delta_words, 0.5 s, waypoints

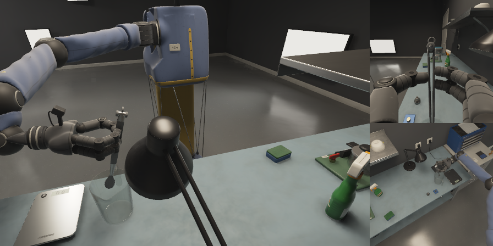R -187 297 474, 95 14 27, 26 6 -96, 8, tips 0 -16 158, 15 14 160, -15 16 159. Camera 603, -1 49 87, 100 3 0

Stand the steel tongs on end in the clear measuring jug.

R right 3 down 65 near 3 tipaway 1 close 8t500517490i500481489m500489494
